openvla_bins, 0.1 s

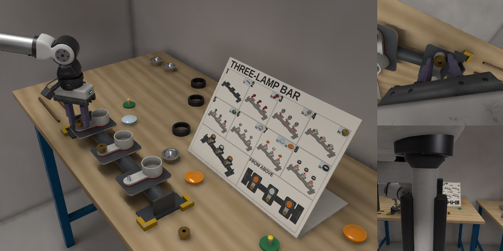R -323 -12 1181, 2 84 54, -94 -17 29, 36. Base. Camera 711, -1 -84 -54

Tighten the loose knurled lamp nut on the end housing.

128 128 128 129 92 106 84 128 128 128
